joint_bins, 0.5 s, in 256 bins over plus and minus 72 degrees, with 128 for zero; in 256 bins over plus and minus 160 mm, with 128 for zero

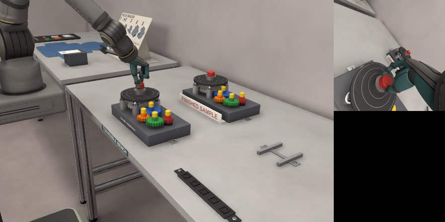R joints 79 19 39 121 42 27 -90, 411 -195 129, 0 0 -100, 98 20 0, 7, tips -1 24 105, 26 50 104, 5 38 57. Torso joints 576. Base. Camera -36 -1094 457, 48 78 -40, 85 -53 0

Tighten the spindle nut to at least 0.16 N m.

128 128 128 128 128 128 128 0 134 126 127 126 130 128 128 128 128 128 128 128 128
